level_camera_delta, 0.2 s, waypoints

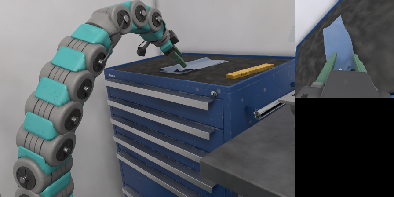R 108 159 946, 50 65 58, 16 59 -79, 43. Camera 1170, -3 30 95, 99 11 0

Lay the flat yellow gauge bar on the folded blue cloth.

R499495507467480468505
